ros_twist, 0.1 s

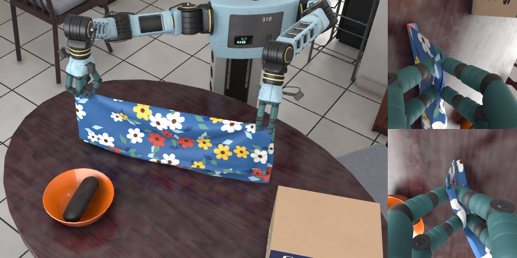R 431 -611 959, 13 -7 -99, -70 70 -14, 0, tips 18 -9 130, 19 7 131, -19 22 129, -19 7 127. L 639 -94 954, 50 -20 -84, 80 -27 54, 0, tips 18 -4 128, 19 -20 129, -19 -22 129, -19 -7 126. Camera 1665 -465 1981, -71 11 -69, 14 99 2

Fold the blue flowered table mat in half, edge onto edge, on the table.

right_twist: {linear: {x: -0.060, y: 0.011, z: 0.010}, angular: {x: -0.01, y: 0.01, z: -0.13}}
right_gripper: {position: 0.000}
right_thumb: {thumb_x: 0.000, thumb_y: 0.000, thumb_z: 0.000}
right_index: {index_x: 0.000, index_y: 0.000, index_z: 0.000}
right_middle: {middle_x: 0.000, middle_y: 0.000, middle_z: 0.000}
right_ring: {ring_x: 0.000, ring_y: 0.000, ring_z: 0.000}
left_twist: {linear: {x: -0.009, y: -0.006, z: 0.005}, angular: {x: 0.00, y: 0.00, z: 0.00}}
left_gripper: {position: 0.000}
left_thumb: {thumb_x: 0.000, thumb_y: 0.000, thumb_z: 0.000}
left_index: {index_x: 0.000, index_y: 0.000, index_z: 0.000}
left_middle: {middle_x: 0.000, middle_y: 0.000, middle_z: 0.000}
left_ring: {ring_x: 0.000, ring_y: 0.000, ring_z: 0.000}
